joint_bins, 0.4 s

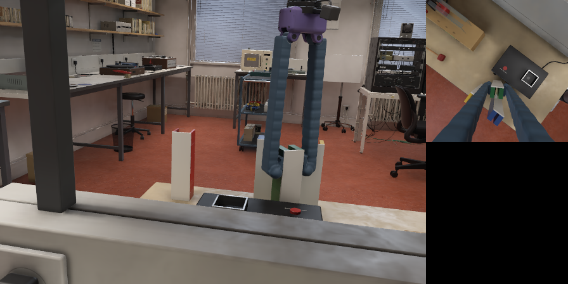R joints 70 48 71 0 61 -100, 322 -801 986, 0 0 -100, -50 87 0, 45. Torso joints 205. Camera -451 -796 1223, 95 19 -25, 21 -98 4

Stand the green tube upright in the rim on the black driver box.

128 126 127 128 131 128 45 128
